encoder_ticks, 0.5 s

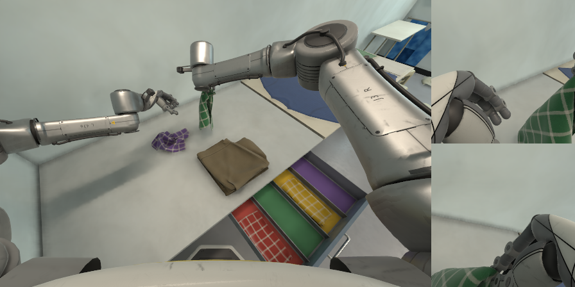R joints 95 22 -100 75 58 -63 89, 801 37 1123, 7 -10 -99, 100 -4 8, 0, tips 17 42 135, 26 54 136, 7 54 135, -12 51 131. L joints 56 64 -77 104 24 -26 118, 724 188 1072, 15 -65 -74, -98 -20 -3, 41, tips 14 -22 134, 25 -79 136, 7 -79 135, -11 -80 132. Torso joints 864. Base. Head 0 52. Camera 133 3 1556, 62 0 -79, 0 -100 0
3132,2301,912,2899,2706,1326,3056,0,17,42,135,26,54,136,7,54,135,-12,51,131,2686,2774,1168,3229,2318,1753,3386,41,14,-22,134,25,-79,136,7,-79,135,-11,-80,132,864,0,0,2048,2047,2635

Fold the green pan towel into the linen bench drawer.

3182,2322,915,2938,2735,1306,3041,0,19,62,127,21,41,130,6,50,132,-12,52,132,2645,2753,1202,3143,2365,1871,3402,41,14,-22,134,25,-79,136,7,-79,136,-11,-80,132,859,0,0,2048,2047,2635
